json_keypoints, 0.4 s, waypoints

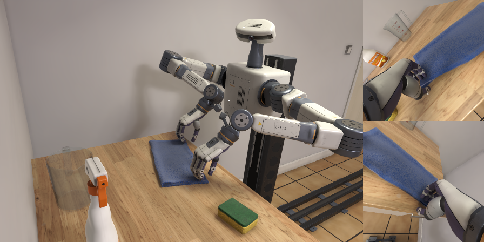R 434 88 26, 0 0 -100, 98 -20 0, 26, tips 15 26 125, 21 67 125, 4 68 125, -13 68 122, -28 70 109. L 499 337 26, 0 0 -100, -98 20 0, 27, tips 15 -26 124, 21 -68 125, 4 -67 125, -13 -68 121, -27 -70 109. Camera 915 981 521, -41 -83 -38, -90 43 4
{"right": {"points": [433.7, 87.8, 146.0, 411.0, 92.7, 26.0, 456.3, 83.5, 26.0], "thumb": [15.0, 26.2, 124.6], "index": [21.1, 67.2, 125.2], "middle": [4.1, 67.6, 124.9], "ring": [-12.6, 67.7, 121.9], "little": [-27.8, 69.7, 109.1]}, "left": {"points": [499.3, 337.4, 146.2, 475.9, 341.7, 26.3, 521.5, 332.6, 26.1], "thumb": [15.2, -25.9, 124.3], "index": [20.8, -67.7, 125.2], "middle": [4.3, -67.2, 125.2], "ring": [-12.6, -67.8, 121.4], "little": [-27.4, -69.7, 109.0]}}

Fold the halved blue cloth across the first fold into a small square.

{"right": {"points": [396.0, 96.0, 154.1, 371.8, 100.9, 33.8, 423.1, 90.4, 34.5], "thumb": [15.0, 22.9, 124.6], "index": [21.1, 70.7, 125.2], "middle": [4.1, 69.6, 124.9], "ring": [-12.6, 71.1, 121.9], "little": [-27.8, 73.1, 109.1]}, "left": {"points": [460.5, 345.6, 154.3, 436.9, 349.5, 33.9, 487.7, 339.4, 34.7], "thumb": [15.2, -24.0, 124.3], "index": [20.8, -70.5, 125.2], "middle": [4.3, -70.6, 125.2], "ring": [-12.6, -71.1, 121.4], "little": [-27.4, -73.1, 109.0]}}
